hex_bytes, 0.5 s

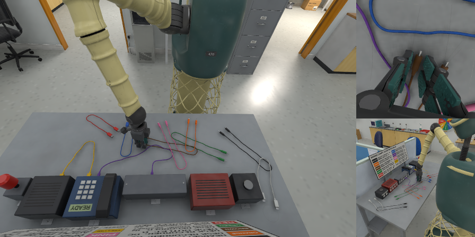R -149 754 450, 0 100 0, 17 0 99, 22. Base. Camera 1593, 5 77 64, 100 -6 0

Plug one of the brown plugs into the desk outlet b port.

792807815800800800CE2800800800
